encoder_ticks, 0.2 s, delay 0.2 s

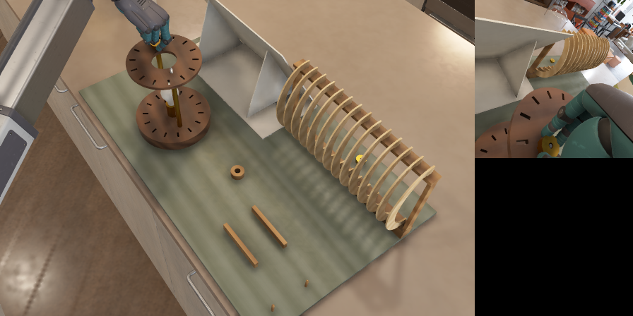R joints -36 106 260 -37 -105 86, 696 339 1176, 0 3 -100, 50 -87 -3, 15, tips 15 31 122, 24 60 122, 4 61 122, -8 29 64, -17 31 57. Torso joints 680. Base. Camera 335 -505 1918, 35 49 -80, 82 -58 0
1639,3250,260,1630,851,3029,15,15,31,122,24,60,122,4,61,122,-8,29,64,-17,31,57,680,0,0,2048

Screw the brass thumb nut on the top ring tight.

1635,3252,253,1629,844,3031,1,17,50,115,22,51,120,5,52,118,-9,29,63,-17,31,57,680,0,0,2048
